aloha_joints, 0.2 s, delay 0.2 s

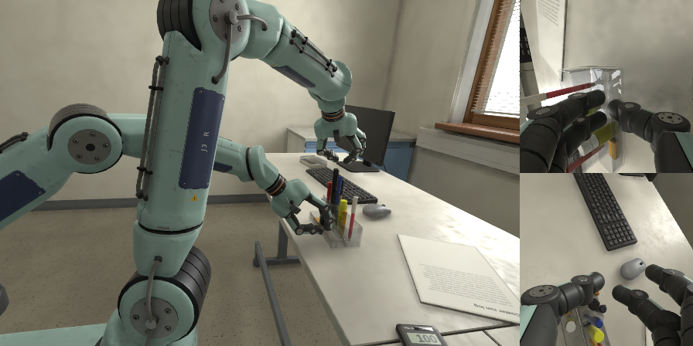R joints 101 -15 48 101 2 40 38, 447 -689 230, 48 -43 -77, -39 -89 25, 30, tips 0 -14 177, 15 59 181, -15 19 178. L joints -74 70 -16 61 40 36 -66, 336 -601 54, 1 -74 -67, -1 67 -74, 1, tips 0 13 177, 15 -10 178, -15 -10 178. Torso joints 255. Camera -314 -298 426, 94 -17 -30, -17 -98 3
[-1.294, 1.224, -0.284, 1.066, 0.701, 0.629, -1.149, 0.00, 0.000, 0.013, 0.177, 0.015, -0.010, 0.178, -0.015, -0.010, 0.178, 1.768, -0.268, 0.832, 1.761, 0.029, 0.701, 0.657, 0.20, 0.000, -0.014, 0.177, 0.015, 0.059, 0.181, -0.015, 0.019, 0.178, 0.255]

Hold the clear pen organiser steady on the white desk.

[-1.288, 1.259, -0.272, 1.043, 0.711, 0.605, -1.147, 0.00, 0.000, 0.005, 0.175, 0.015, -0.004, 0.177, -0.015, -0.004, 0.177, 1.770, -0.266, 0.834, 1.761, 0.027, 0.700, 0.658, 0.20, 0.000, -0.014, 0.177, 0.015, 0.059, 0.181, -0.015, 0.019, 0.178, 0.255]
